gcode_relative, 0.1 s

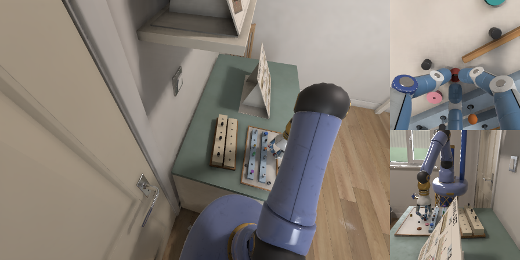R 523 -113 33, 0 0 -100, -49 87 0, 12, tips 0 -14 146, 12 7 147, -12 7 147. Base. Camera 11 172 782, 57 17 -80, 28 -96 0

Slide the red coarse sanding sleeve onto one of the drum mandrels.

G91 G1 X-0.3 Y-0.4 Z4.4 A0.0 B0.0 C0.0 S28.3
M100 (middle) -1.1 0.1 -0.3
